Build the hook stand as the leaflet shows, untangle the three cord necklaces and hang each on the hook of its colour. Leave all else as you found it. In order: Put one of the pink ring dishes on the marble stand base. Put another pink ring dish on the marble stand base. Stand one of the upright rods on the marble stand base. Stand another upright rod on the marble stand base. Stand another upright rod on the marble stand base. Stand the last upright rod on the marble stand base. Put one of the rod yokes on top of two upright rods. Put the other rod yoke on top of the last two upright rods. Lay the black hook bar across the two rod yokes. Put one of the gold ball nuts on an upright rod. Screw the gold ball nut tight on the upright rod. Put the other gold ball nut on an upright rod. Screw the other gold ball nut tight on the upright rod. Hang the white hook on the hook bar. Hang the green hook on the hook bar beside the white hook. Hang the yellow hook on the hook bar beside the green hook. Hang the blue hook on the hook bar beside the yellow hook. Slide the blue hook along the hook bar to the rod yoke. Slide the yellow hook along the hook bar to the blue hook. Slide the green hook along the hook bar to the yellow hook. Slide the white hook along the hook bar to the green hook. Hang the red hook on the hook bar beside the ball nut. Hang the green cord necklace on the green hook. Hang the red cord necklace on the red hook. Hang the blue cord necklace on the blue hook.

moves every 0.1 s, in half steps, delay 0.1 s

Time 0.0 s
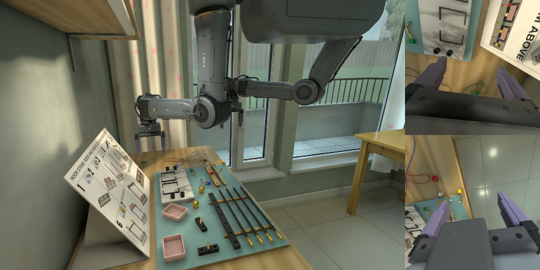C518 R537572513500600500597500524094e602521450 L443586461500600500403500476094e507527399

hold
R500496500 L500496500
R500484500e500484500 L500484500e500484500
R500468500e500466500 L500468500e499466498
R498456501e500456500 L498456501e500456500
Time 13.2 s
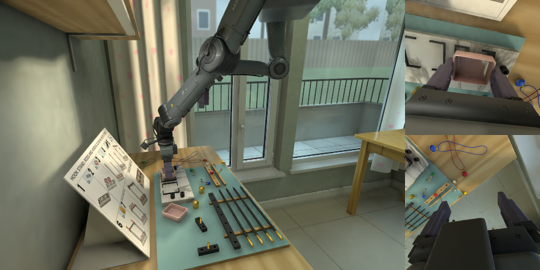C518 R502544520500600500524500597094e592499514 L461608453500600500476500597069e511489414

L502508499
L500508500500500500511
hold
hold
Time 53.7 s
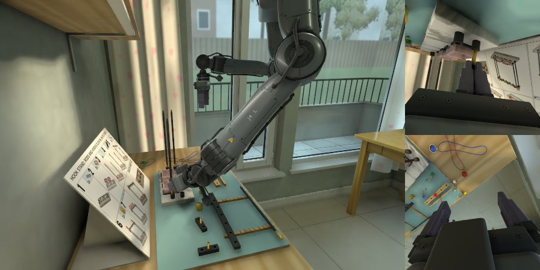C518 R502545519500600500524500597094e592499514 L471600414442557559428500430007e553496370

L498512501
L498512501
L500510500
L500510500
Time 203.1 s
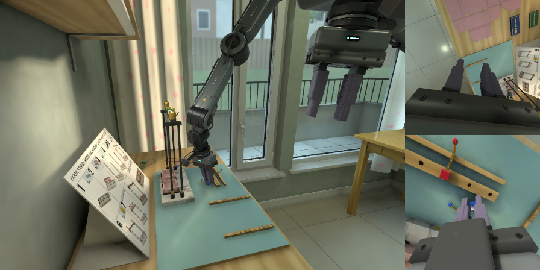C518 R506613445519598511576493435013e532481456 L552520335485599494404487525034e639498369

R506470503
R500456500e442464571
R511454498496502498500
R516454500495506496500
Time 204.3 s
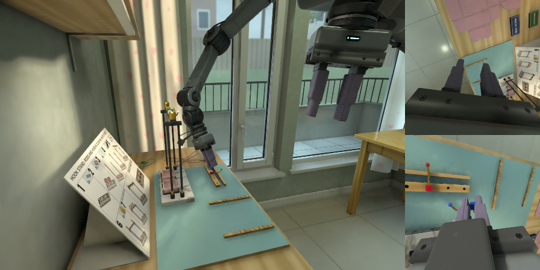C518 R510591440539583461535447423013e518470494 L552520335485599494404487525034e639498369

R497468483463538475500
R495466484463538475500
R492464486463540473500
R491462489463538473500
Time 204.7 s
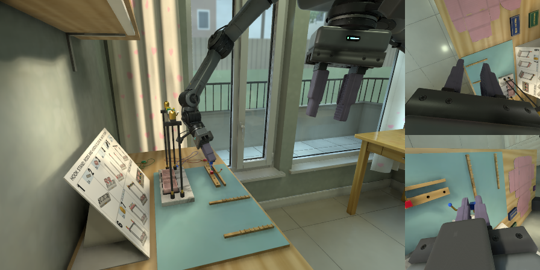C518 R509583436537560429501424435013e524474500 L552520335485599494404487525034e639498369

R490458494463538473500
R486456496464538474500
R485454502464538474500
R483452503465538472500
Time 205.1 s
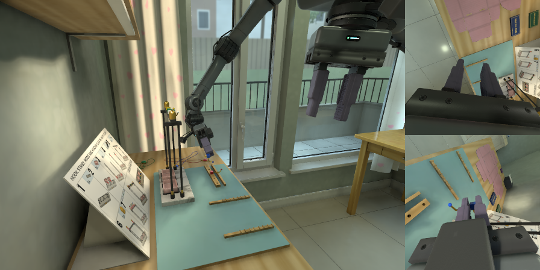C518 R506574436522532408470412463013e532479505 L552520335485599494404487525034e639498369

R482448508464538470500
R479444512464538470500
R478442518466538469500
R474440522465536467500
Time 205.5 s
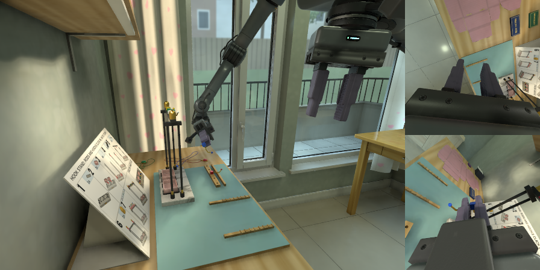C518 R501562438498504400443418498013e543484510 L552520335485599494404487525034e639498369

R470436529465536467500
R467432531466536466500
R463434536467536468500
R457436537467536468500
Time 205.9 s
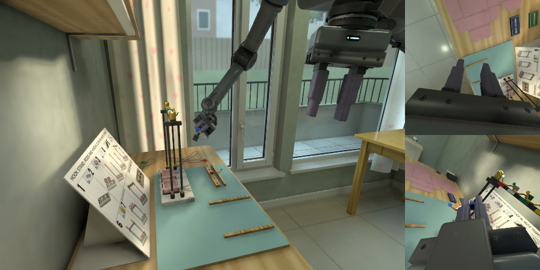C518 R494547445469483406429438534013e560488516 L553520335485599494404487525034e639498369

R450438538466536466500
R445442541468536465500
R434448541470534464500e578532443
R425456542473534465500e560528433
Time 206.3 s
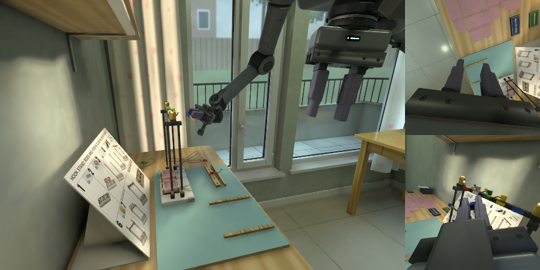C518 R484536453444475421429465561013e579494508 L553520335485599494404487525034e639498369

R421462539474532467500e541522435
R423470535477528469500
R439478526484520477500
R461486516489514485500
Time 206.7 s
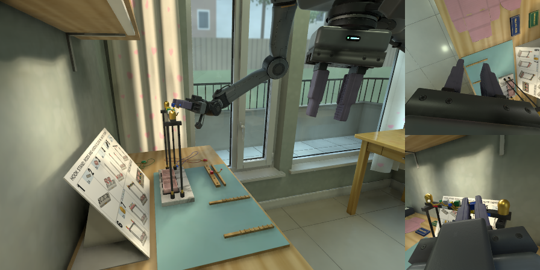C518 R467528461422479441440496580013e585498496 L552520335485599494404487525034e639498369

R482494508
R494498501499504498500
hold
hold
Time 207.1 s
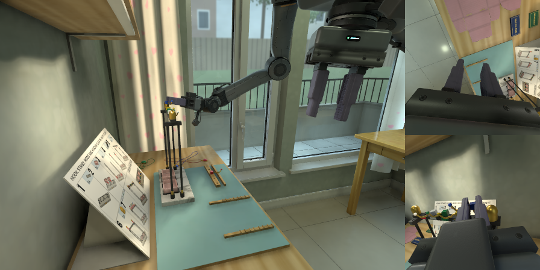C518 R465528462419480445444500583013e586498493 L552520335485599494404487525034e639498369

hold
R500504500
R503508501
R503510501
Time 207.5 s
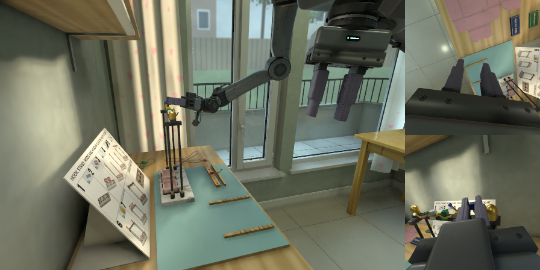C518 R465528462419480445444500583013e585498494 L552520335485599494404487525034e639498369

R502512499
R499512498
R500512500
R500510500
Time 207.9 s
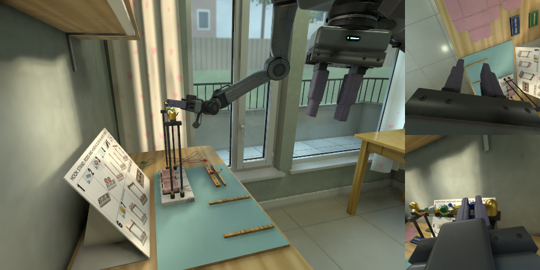C518 R465531462419480445444500583013e584498494 L552520335485599494404487525034e639498369

R500510500
hold
hold
R500500500502500499510
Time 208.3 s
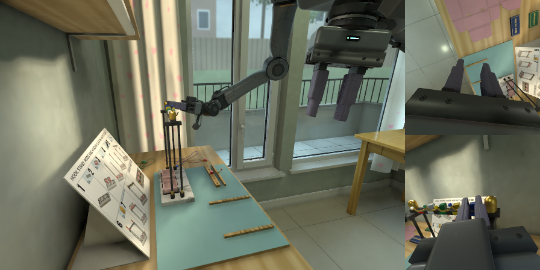C518 R465532462419480445444500583013e583498494 L552520335485599494404487525034e639498369

R500500500500500500505
R500500500500500500500
hold
hold
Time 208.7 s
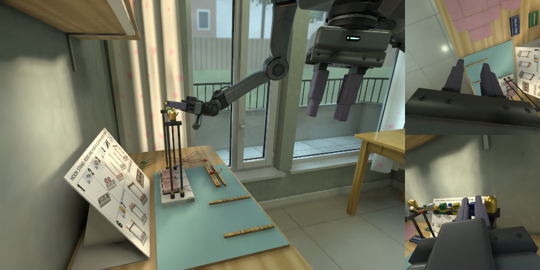C518 R465532462419480445444499583018e583498494 L552520335485599494404487525034e639498369

hold
hold
hold
R520504514
R536508526499500498503
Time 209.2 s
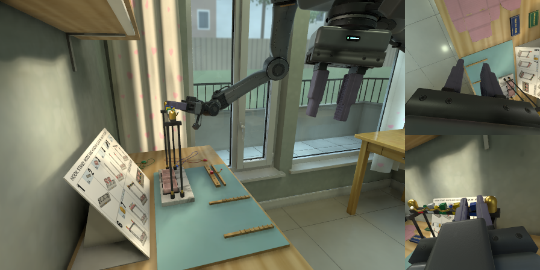C518 R468533464419481445444500583018e585498495 L552520335485599494404487525034e639498369

R532506523499500494500
R514500513500500488500
R502496508502500476500
R498492513503500466500
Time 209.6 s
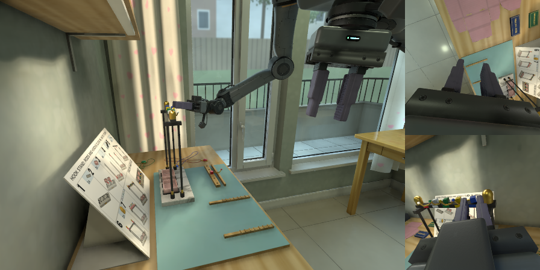C518 R471533467417489445444505583018e592497495 L552520335485599494404487525034e639498369

R499488514503502454500
R496486514504502447500
R494486510505506444500
R490484510505514444500e505502493
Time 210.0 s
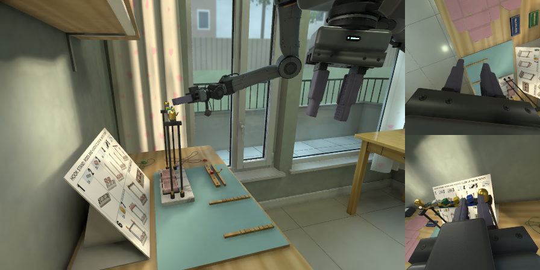C518 R470530470418522447451523584021e598496495 L552520335485599494404487525034e639498369

R487482505506520446500e491506484
R484482500507526448500
R483484498508530449500
R483486494508534454500
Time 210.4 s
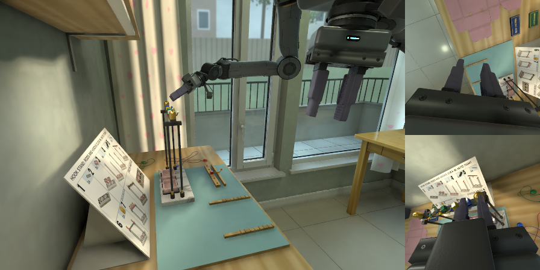C518 R467526470426556463480534592021e594498491 L552520335485599494404487525034e639498369

R484490493507538457500
R486494492508542458500
R490498490507544461500
R492504486507546464500
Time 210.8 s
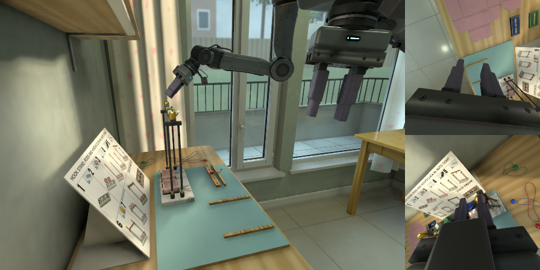C518 R463524468441580490524529593021e583500485 L552520335485599494404487525034e639498369

R498510485506548466500
R501514486508548470500
R503516485509550472500
R503516485508550474500
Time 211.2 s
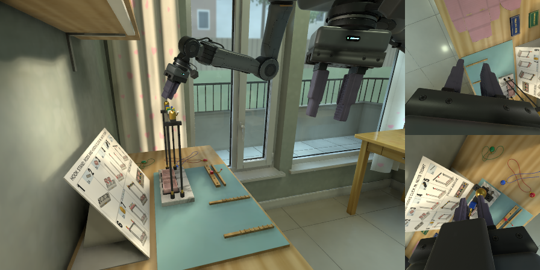C518 R463527465459590511558516580021e566497495 L552520335485599494404487525034e639498369

R503516482507546475500
R504514484506540478500
R502508487504528484500
R502504492502518492500
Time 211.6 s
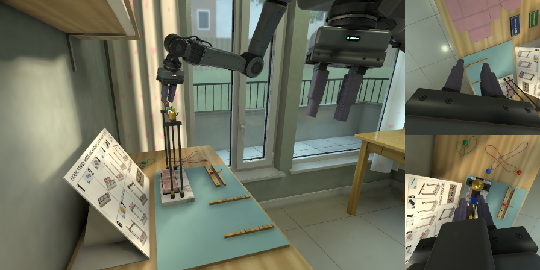C518 R464530461480595526581501558021e553494493 L552520335485599494404487525034e639498369

R501502495500508496500
hold
R500500500500500500500
hold
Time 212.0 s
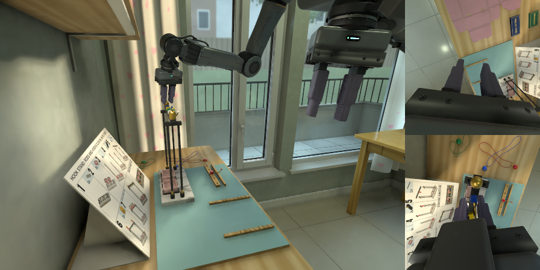C518 R464530461482595526583500556021e551493491 L552520335485599494404487525034e639498369

hold
R500512500498504501500
R500522500498508501500
R500524500498510501500
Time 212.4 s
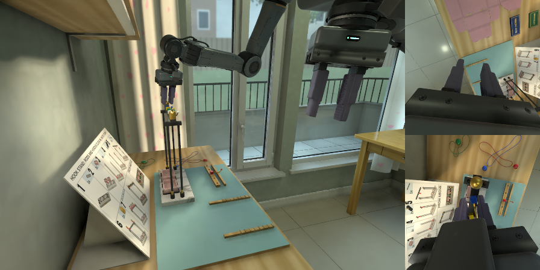C518 R464533461482595526584501554021e552494491 L552520335485599494404487525034e639498369

R500520500498508501500
R500512500
hold
hold
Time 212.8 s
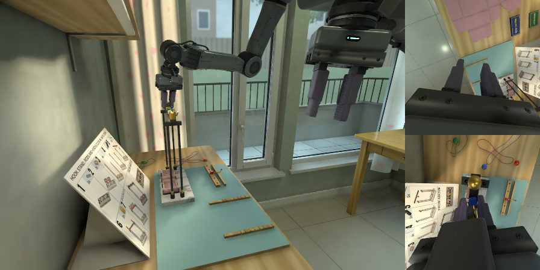C518 R464535461483595526586502551021e552494491 L552520335485599494404487525034e639498369

R501500502500500500479
hold
R500500500
hold
hold
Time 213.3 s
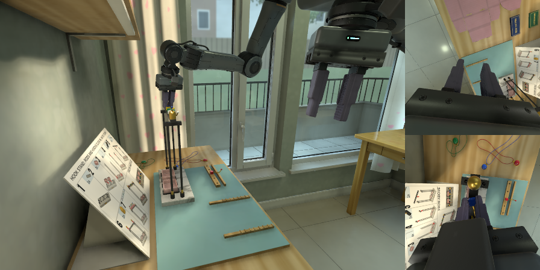C518 R464535461483595526586502551013e552494491 L552520335485599494404487525034e639498369

hold
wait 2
R500500500499490498500
R500500500498478497500
R500498500498464497500
